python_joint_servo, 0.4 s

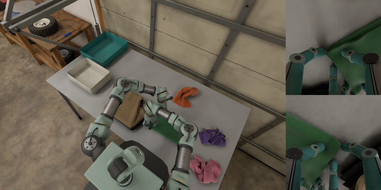R joints 85 -10 -102 77 -123 97 147, 437 138 837, 1 -5 -100, -4 100 -5, 42, tips 0 -30 147, 24 14 147, -25 14 146. L joints 96 22 -121 79 -96 73 -56, 568 140 838, 0 -4 -100, 4 -100 4, 40, tips 0 28 147, 25 -14 147, -24 -14 147. Torso joints 349. Base. Camera 1 -113 1959, 45 33 -83, 59 -81 0
right.servo_j([1.476, -0.183, -1.779, 1.344, -2.151, 1.693, 2.564])
right.gripper.move(0.042)
right.move_thumb(0.000, -0.030, 0.147)
right.move_index(0.024, 0.014, 0.147)
right.move_middle(-0.025, 0.014, 0.146)
left.servo_j([1.675, 0.388, -2.105, 1.375, -1.683, 1.266, -0.986])
left.gripper.move(0.040)
left.move_thumb(0.000, 0.028, 0.147)
left.move_index(0.025, -0.014, 0.147)
left.move_middle(-0.024, -0.014, 0.147)
torso.move(0.349)
base.move(0.000, 0.000, 0.000)

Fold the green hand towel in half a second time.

right.servo_j([1.470, -0.181, -1.777, 1.344, -2.153, 1.685, 2.566])
right.gripper.move(0.032)
right.move_index(0.016, 0.009, 0.147)
right.move_middle(-0.018, 0.010, 0.146)
left.servo_j([1.673, 0.383, -2.110, 1.370, -1.686, 1.271, -0.986])
left.gripper.move(0.025)
left.move_thumb(0.000, 0.021, 0.147)
left.move_index(0.017, -0.010, 0.147)
left.move_middle(-0.016, -0.009, 0.147)
base.move(0.000, 0.000, 0.001)
